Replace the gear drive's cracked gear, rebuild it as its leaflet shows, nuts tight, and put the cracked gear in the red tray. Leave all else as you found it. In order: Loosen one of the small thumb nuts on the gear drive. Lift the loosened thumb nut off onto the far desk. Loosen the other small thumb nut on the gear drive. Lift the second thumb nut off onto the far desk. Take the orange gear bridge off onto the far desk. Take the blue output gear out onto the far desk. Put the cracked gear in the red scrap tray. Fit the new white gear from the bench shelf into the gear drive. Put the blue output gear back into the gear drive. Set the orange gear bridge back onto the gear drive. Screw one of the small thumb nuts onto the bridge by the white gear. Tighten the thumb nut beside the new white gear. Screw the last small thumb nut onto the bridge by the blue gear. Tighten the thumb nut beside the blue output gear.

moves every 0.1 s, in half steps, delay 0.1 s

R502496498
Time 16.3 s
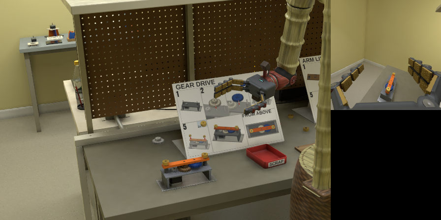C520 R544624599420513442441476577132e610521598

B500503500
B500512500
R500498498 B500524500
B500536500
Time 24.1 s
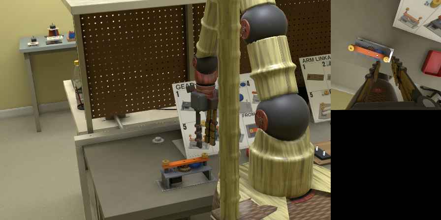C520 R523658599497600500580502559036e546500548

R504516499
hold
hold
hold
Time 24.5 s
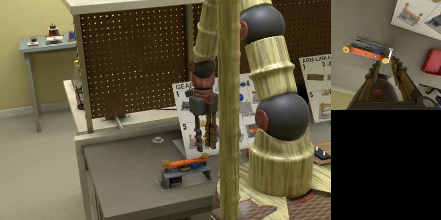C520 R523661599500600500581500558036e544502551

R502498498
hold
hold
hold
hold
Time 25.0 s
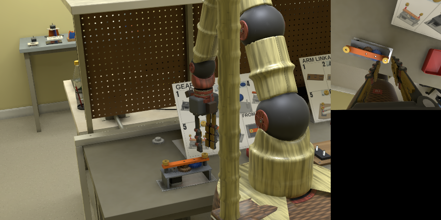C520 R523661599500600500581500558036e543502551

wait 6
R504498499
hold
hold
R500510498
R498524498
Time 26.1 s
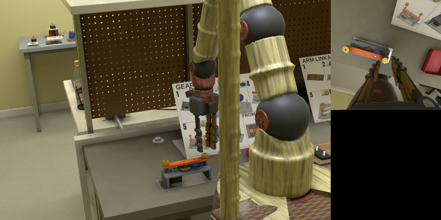C520 R523662599500600500581500558036e544502552

R500530498
R500524500500500500478
R502514500
hold
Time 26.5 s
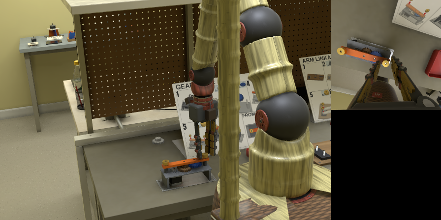C520 R523668599500600499581500558036e541506557

hold
hold
hold
hold
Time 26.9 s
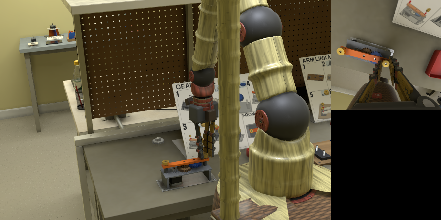C520 R523668599500600500581500558021e541506557

hold
R504498499500450502500
R504498499500400502490
R502498500500382502500
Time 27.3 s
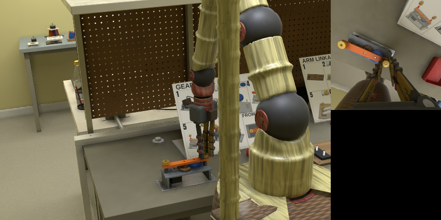C520 R523668599500600500565500576020e541506557

R502498500500380500500
R502498500500380502500
R502498500498382502500
R502498500498382500500
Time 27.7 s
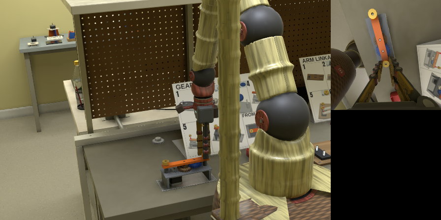C520 R523668599500600500480500598020e541506557

R502496500500380500500
R502496500498380500500
R502496500498382500500
R504496499498382502500
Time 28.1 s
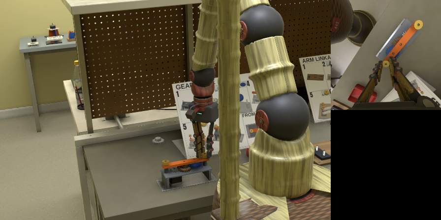C520 R523668599500600500411500546020e541506557

R504496499498382502500
R504496497500382500500
R504496497500380500500
R504496497498380502500
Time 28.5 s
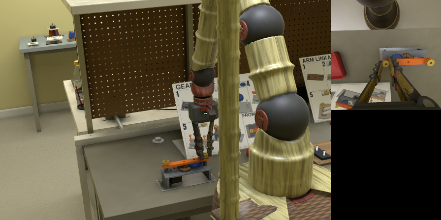C520 R523668599500600500409500460020e541506556

R504496497498382500500
R504496499498382500500
R504496499498380500500
R504496499498380502500
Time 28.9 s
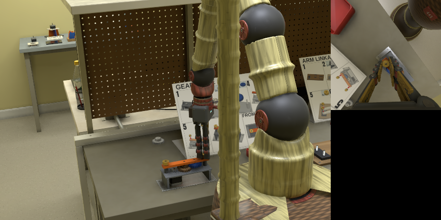C520 R522668599500600500475500403020e541506556

R504496499498382502500
R504496499500382500500
R504496499500380500500
R504496499500380500500
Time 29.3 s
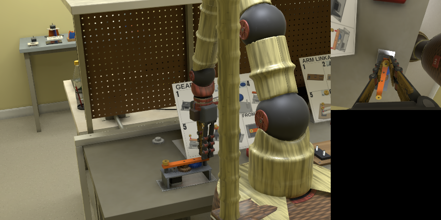C520 R522668599500600500560500420020e541506556

R504496499500382500512
R504496499500382500500
R504496499500388500500
R504496499500430500500
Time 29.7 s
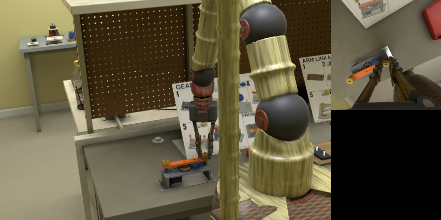C520 R522668599500600500600500496020e541506556

R504496499500476500500
hold
hold
hold
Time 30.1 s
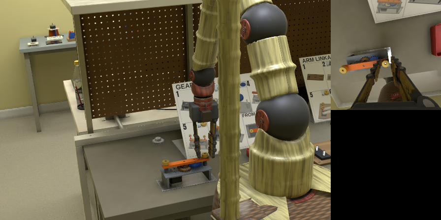C520 R523668599500600500599500516032e541506556

R502498500
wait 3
R502496500500550500500
R502496500500600500500
R502498500500616500500
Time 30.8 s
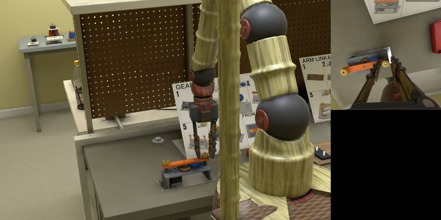C520 R523668599500600500600500502032e541506556

R502498498502618500500
R502498498502618500500
R502496498500618500500
R502496500500620500500
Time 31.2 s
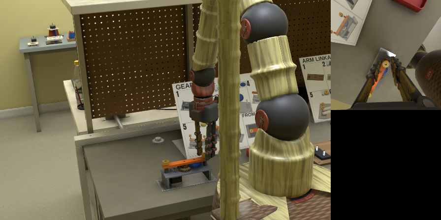C520 R523668599500600500565500424032e541506556

R502498500500620498500
R504498497500618498500
R504498497500618500500
R502496500502618500500
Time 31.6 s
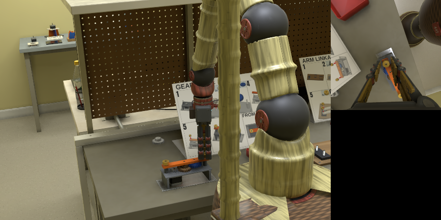C520 R523668599500600500480500402032e541507556

R502496500502618498500
R502496500500618500500
R502498500500620500500
R502498500500620500500
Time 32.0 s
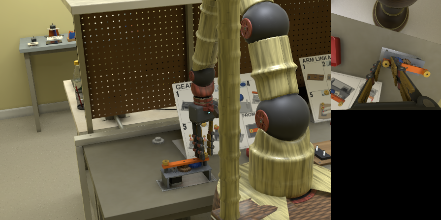C520 R523668599500600500411500454032e542507555

R502498498500618500500
R504496497500618500500
R504496497500618498500
R502498500500618498500
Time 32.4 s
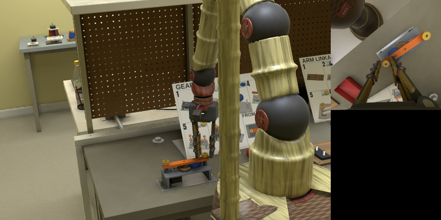C520 R523668599500600500409500541032e542507555

R502498500502618500500
R502496500502620500500
R502496498500620500500
R502498498500618500500
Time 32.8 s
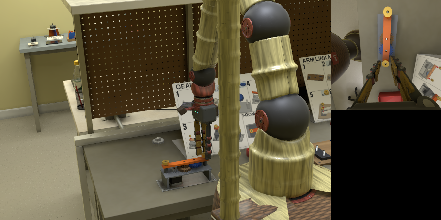C520 R523668599500600500475500597032e542507555

R502498500502618498481
R502496500502618498500
R502496500500610500500
R502496500500570500500
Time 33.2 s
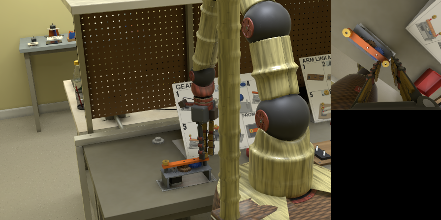C520 R523668599500600500560500580032e542507555

R502498500500516500500
R502498500500452500500
R504496501500404502500
R504496501500384502500
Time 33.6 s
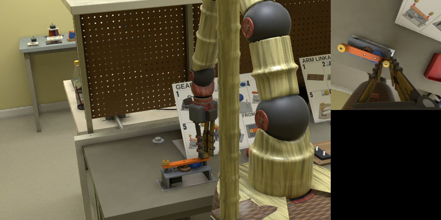C520 R522668599500600499572500570021e542507555

R504496501500380502500
R502496502500380502490
R502496502500380502500
R502496500500380502500
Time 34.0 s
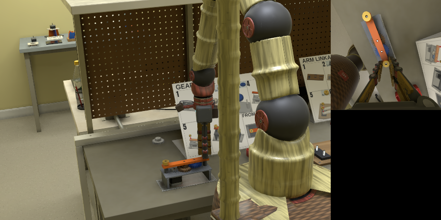C520 R523668599500600500493500600020e542507554

R502496500500378500500
R502496500500380500500
R502496500498382502500
R502496500498380502500
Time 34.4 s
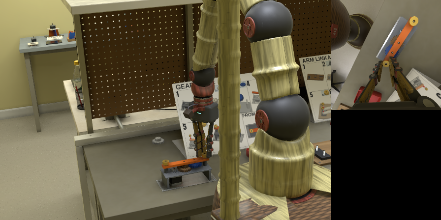C520 R523668599500600500417500556020e542507554

R502496500500380502500
R502496500500382502500
R502496498500382500500
R502496498498382500500
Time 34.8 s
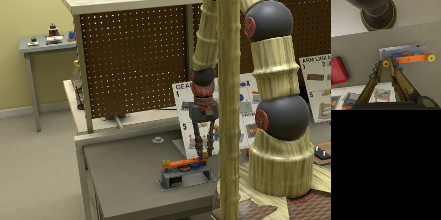C520 R523668599500600500405500470020e542507554

R502496498498382502500
R504496497498380502500
R504496497498380500500
R504496497498382500500
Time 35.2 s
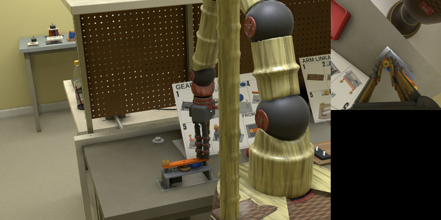C520 R523668599500600500464500407020e542507553

R504496497498382500500
R504496497498382500500
R504496497498382500500
R504496499498380500500
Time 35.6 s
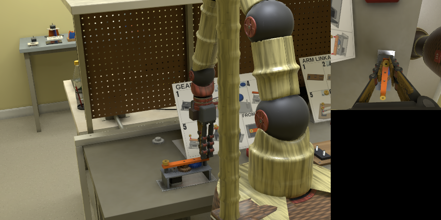C520 R522668599500600500550500414020e542507553

R504496499498380500512
R506496499500382500500
R506496499500390500500
R504496499498430500500
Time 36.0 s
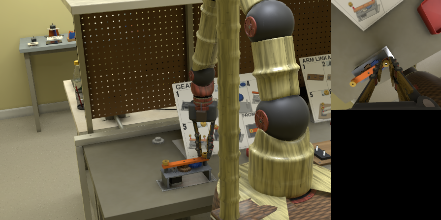C520 R522668599500600500599500486020e543507553

hold
hold
hold
hold
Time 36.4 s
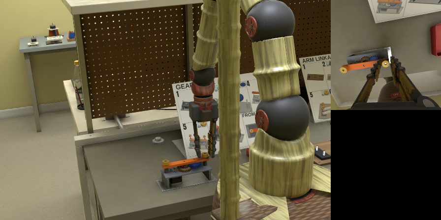C520 R523668599500600500599500516032e543508553

hold
hold
R504498499502550500500
R504498499502598500500
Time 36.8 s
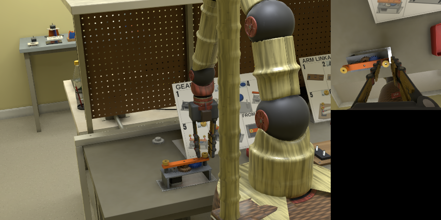C520 R523668599500600500599500516032e542508553

R502496500500616500500
R502496500500618500500
R502498498502620500500
R502498498502620498500
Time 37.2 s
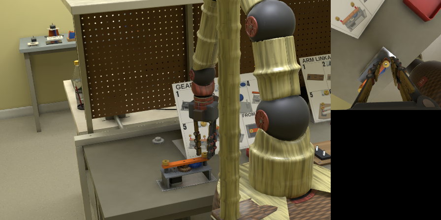C520 R523668599500600500580500440032e543508553

R502496500500618498500
R502496500500618500500
R504498497500618500500
R504498497500618500500
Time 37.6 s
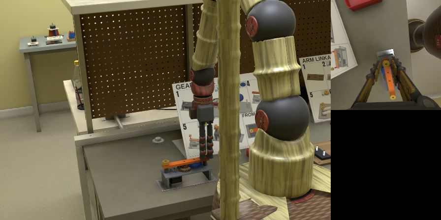C520 R523668599500600500503500400032e543508553

R502496500502620500500
R502496500502620498500
R502498498500618498500
R502498500500618500500
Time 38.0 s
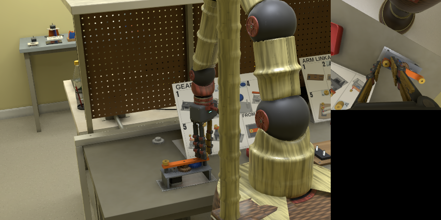C520 R523668599500600500423500436032e543508552

R502496500500618500500
R502496500500618500500
R502496500502618500500
R502498500502620500500
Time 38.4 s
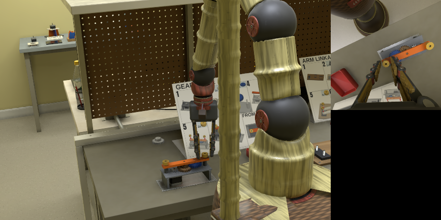C520 R523668599500600500402500519032e543508552

R502498498500620500500
R502498498500618500500
R504496499500618498500
R504496499500618498500
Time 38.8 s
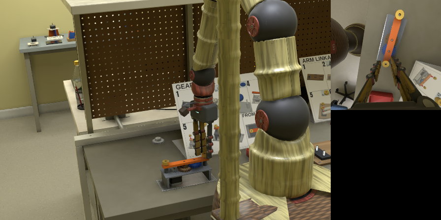C520 R523668599500600500454500589032e543508552

R502498498502618500500
R502498498502618500481
R502498498500620500500
R502496500500612500500
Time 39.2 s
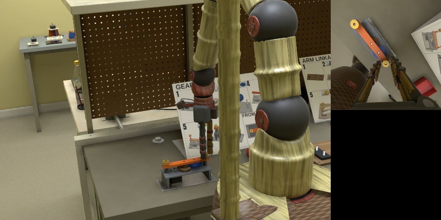C520 R523668599500600500540500591032e543508552

R502496500502568500500
R502496500502516500500
R502498498500454500500
R502498500498404500500
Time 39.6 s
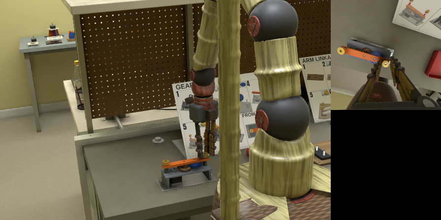C520 R523668599500600500580500560025e543508552

R504496499500384500500
R504496499500380502500
R504496501500380502500
R504496501500382500490
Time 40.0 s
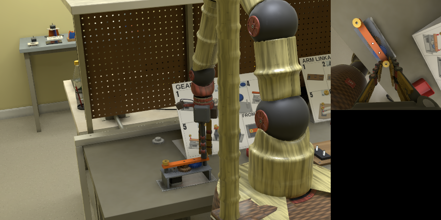C520 R522668599500600500514500599020e543508552

R504496501500380500500
R502496502498380500500
R502496502498382500500
R502496500500382502500
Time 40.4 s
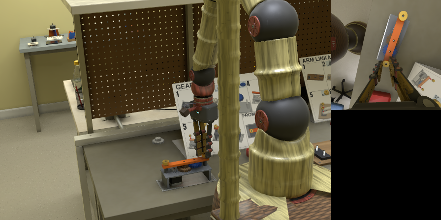C520 R523668599500600500431500573020e543508552

R502496500500380502500
R502496500500380502500
R502496500498382502500
R502496500498382500500
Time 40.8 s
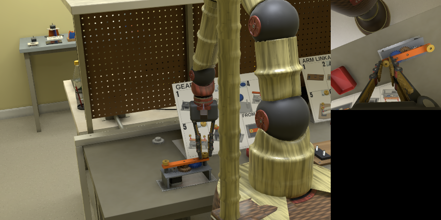C520 R523668599500600500400500492020e543508551

R502496500500382502500
R502496500500380502500
R502496500498380500500
R502496498498382500500
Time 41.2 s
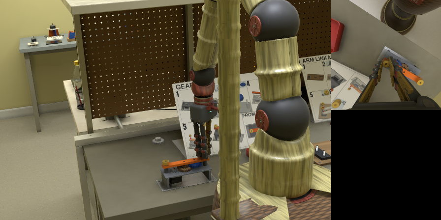C520 R523668599500600501444500417020e543509551

R504496497498382502500
R504496497498380502500
R504496497498382500500
R504496497500382500500
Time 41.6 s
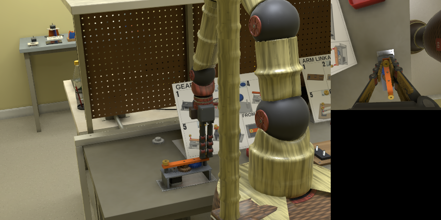C520 R523668599500600500530500405020e544509551

R504496497500380500500
R504496499498380500512
R504496499498382500500
R504496499500390500500
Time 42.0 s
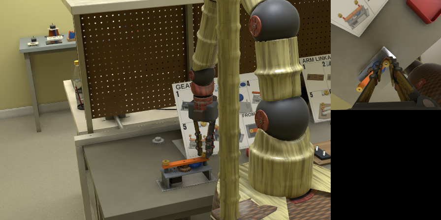C520 R522668599500600500593500464020e544509551

R504496499500430500500
hold
hold
hold
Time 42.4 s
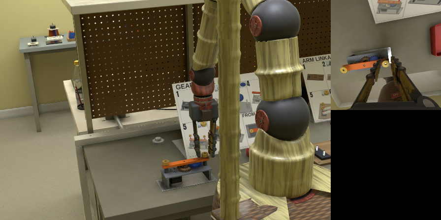C520 R523667599500600500599500517032e544509551

hold
hold
R504498497500550500500
R504498497500600500500
R502496500502616500500
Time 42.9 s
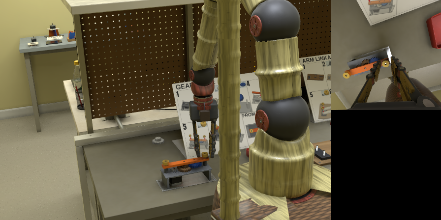C520 R523668599500600500600500491032e544509551

R502496500502618500500
R502496500500618500500
R502498500500618500500
R502498500500620498500
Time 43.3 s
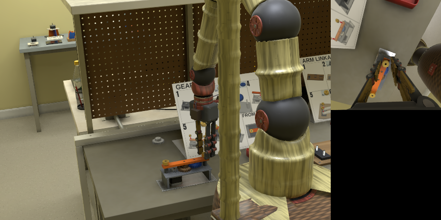C520 R523667599500600500556500417032e544509550

R502498500500620498500
R502496500502618500500
R502496498502618500500
R502496498500618500500
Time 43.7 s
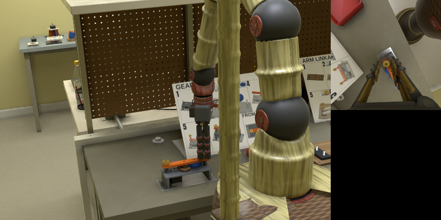C520 R523667599500600500470500405032e544509550

R502498498500618498500
R504498499500620498500
R504498499500620500500
R502496500502618500500
